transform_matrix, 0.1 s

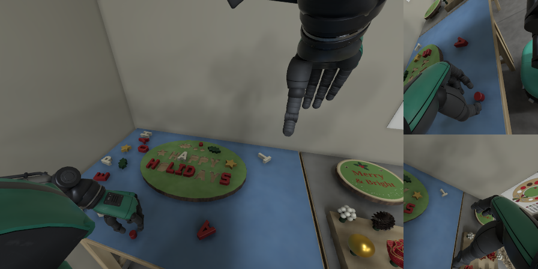R 426 67 381, 0 0 -100, 100 0 0, 96, tips 15 -12 123, 21 106 124, 4 106 125, -13 107 122, -28 104 102. L 211 381 36, 0 0 -100, -61 79 0, 19, tips 15 -23 125, 15 -71 126, 6 -44 74, -10 -41 66, -21 -39 59. Base. Head 33 29. Camera 113 50 521, 69 48 -55, 55 -84 -4
right matrix: -0.001 1.000 -0.003 0.426 1.000 0.001 -0.003 0.067 -0.003 -0.003 -1.000 0.381; gripper: 0.096; thumb: 0.015 -0.012 0.123; index: 0.021 0.106 0.124; middle: 0.004 0.106 0.125; ring: -0.013 0.107 0.122; little: -0.028 0.104 0.102
left matrix: -0.790 -0.613 0.000 0.211 -0.613 0.790 -0.002 0.381 0.002 -0.001 -1.000 0.036; gripper: 0.019; thumb: 0.015 -0.023 0.125; index: 0.015 -0.071 0.126; middle: 0.006 -0.044 0.074; ring: -0.010 -0.041 0.066; little: -0.021 -0.039 0.059
base: 0.000 0.000 0.000
head: 0.580 0.512

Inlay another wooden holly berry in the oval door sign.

right matrix: -0.001 1.000 -0.003 0.425 1.000 0.001 -0.002 0.067 -0.002 -0.003 -1.000 0.381
left matrix: -0.791 -0.612 0.000 0.210 -0.612 0.791 -0.001 0.381 0.001 -0.001 -1.000 0.026; index: 0.014 -0.071 0.126; middle: 0.006 -0.043 0.074
